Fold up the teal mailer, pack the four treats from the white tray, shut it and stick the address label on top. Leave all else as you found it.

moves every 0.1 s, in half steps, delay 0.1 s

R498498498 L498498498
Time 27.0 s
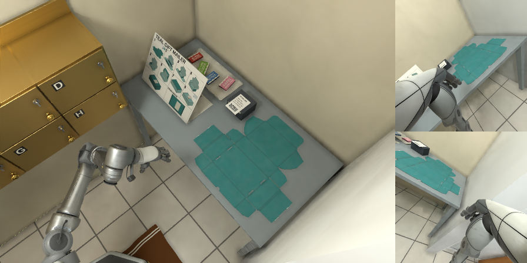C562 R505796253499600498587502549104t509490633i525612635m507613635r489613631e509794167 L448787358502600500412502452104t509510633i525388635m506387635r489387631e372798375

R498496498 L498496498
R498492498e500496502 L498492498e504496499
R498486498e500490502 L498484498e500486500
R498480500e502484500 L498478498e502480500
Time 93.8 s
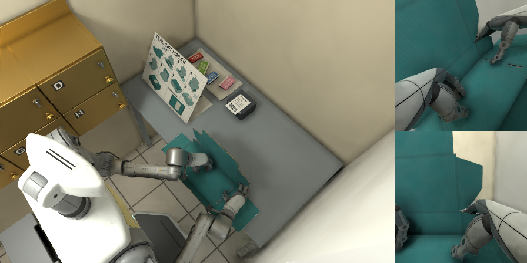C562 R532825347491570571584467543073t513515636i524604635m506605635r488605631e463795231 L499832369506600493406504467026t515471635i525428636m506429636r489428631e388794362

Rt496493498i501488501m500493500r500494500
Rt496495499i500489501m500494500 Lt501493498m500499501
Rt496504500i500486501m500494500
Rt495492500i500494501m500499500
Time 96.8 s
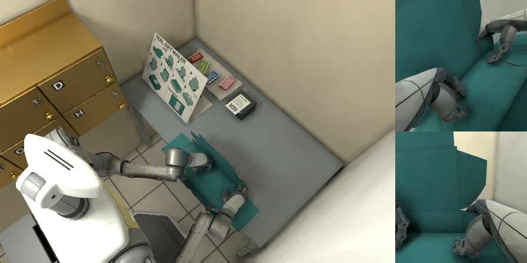C562 R532827348492570571584467543064t515525633i522604635m506606636r489607631e463795232 L499833369507600494406505467025t515469634i525428636m507428635r489428631e387794362

Ri502499502r499500500 Lm499501502
R505526507i503498500m500511499r499508499
R505526505i504505498m500513498r498514496
Rm500512498r499514496 Lt501494500
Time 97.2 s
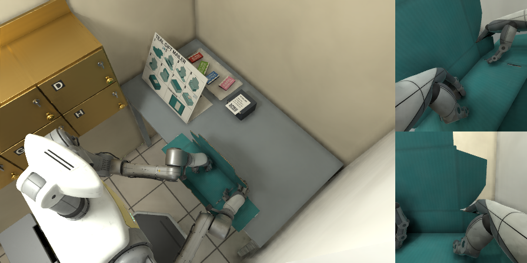C562 R532827348491570571584467543068t515526633i526606636m506616635r488615630e463795232 L499833369507600494406505467025t515470634i525428636m506428635r489428631e387794362

Ri502506497m500508499r499512496
Ri499502498r499512495
Ri497497500m500503500r499512494 Lm500501501
Ri496489502r498510495 Lt501495499
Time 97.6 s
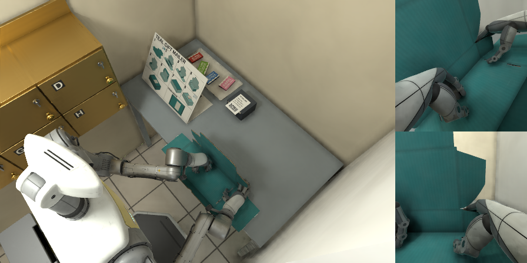C562 R532828348491570571584467543074t515527632i526610633m506624634r487632623e463795232 L499833369507600493406505467025t515469634i525428636m506428636r489428631e387794362

Rr499504499 Lm500502501
Ri498491502r500499502
Ri500494502r501496503 Lt501495499
Ri501494502r501496503
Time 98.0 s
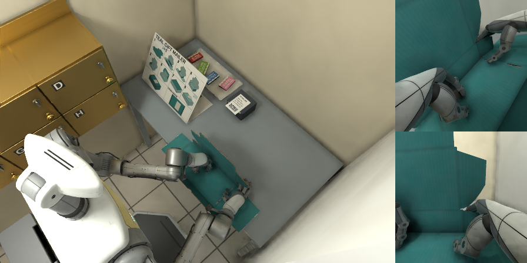C562 R532827348492570571584467543069t515526633i523600636m506624634r486634623e463795232 L499833369507600493406505467025t515470634i525428636m506428635r489428631e387794362

Ri503497501 Lt501495499
Ri504502500
Rt500500501i500498501r500499500
Rt500499500i497496501
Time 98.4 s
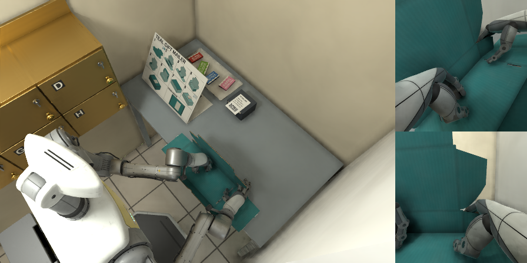C562 R532827348491570571584467543069t515527633i526601636m506624634r487631625e463795232 L499833369507600494406505467025t515470634i525428636m506429635r489428631e387794362

Rt500499500i494494501
Ri493494501 Lm500501501
Ri494494501
Lt501495500
